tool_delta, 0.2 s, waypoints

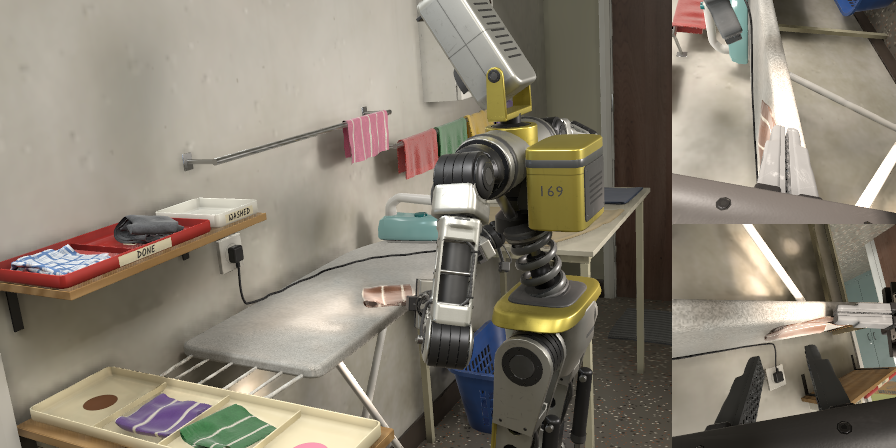R 214 586 1840, -89 41 -20, 22 0 -98, 40. L 134 629 1733, -12 24 96, -15 95 -26, 1. Base. Camera 1513, -2 24 97, 99 10 0

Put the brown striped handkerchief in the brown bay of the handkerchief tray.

R499500501501501500500 L498500497500500500499 B499500500
